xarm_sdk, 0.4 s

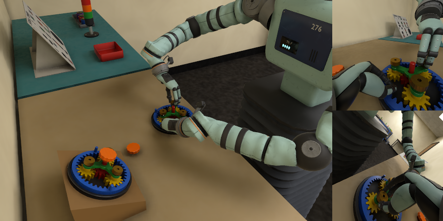R 384 -234 57, -2 13 -99, -12 98 13, 18, tips 11 24 104, 18 56 105, 3 54 104. L 431 -153 14, -38 -58 -72, -83 56 -1, 0, tips 17 -33 104, 15 -42 103, 5 -36 59. Base. Camera 765 489 620, -35 -72 -60, -90 44 0
right.set_servo_cartesian([383.7, -234.3, 56.9, 172.5, -0.4, -172.7])
right.set_gripper_position(193)
right.move_thumb(10.7, 24.0, 103.9)
right.move_index(18.2, 56.2, 105.0)
right.move_middle(3.3, 53.6, 104.1)
left.set_servo_cartesian([431.2, -153.0, 14.2, -179.1, -43.6, -124.7])
left.set_gripper_position(0)
left.move_thumb(17.3, -33.1, 104.1)
left.move_index(14.9, -41.8, 103.3)
left.move_middle(5.4, -36.3, 59.3)
base.move(0.0, 0.0, 0.0)

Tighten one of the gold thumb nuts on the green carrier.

right.set_servo_cartesian([383.1, -233.7, 55.8, 172.1, -0.3, -218.2])
right.set_gripper_position(33)
right.move_thumb(15.1, 35.7, 100.7)
right.move_index(17.4, 49.1, 103.0)
right.move_middle(3.4, 53.1, 103.7)
left.set_servo_cartesian([429.9, -153.0, 4.5, -180.0, -43.4, -124.2])
left.move_thumb(12.5, -31.5, 104.5)
left.move_index(13.4, -47.1, 105.3)
left.move_middle(5.4, -36.8, 60.4)
